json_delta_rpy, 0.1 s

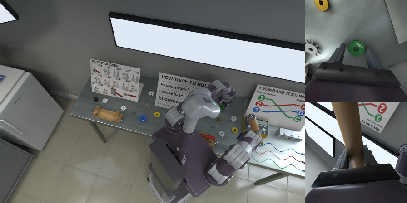R 478 -129 247, 96 15 22, -3 88 -47, 44. L 558 180 20, -1 0 -100, 12 99 0, 64. Base. Camera -329 -184 1474, 27 43 -86, 83 -56 -2

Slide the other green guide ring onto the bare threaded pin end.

{"right": {"grip": 0.35}, "left": {"position": {"x": 0.9, "y": 0.3, "z": -1.6}}}
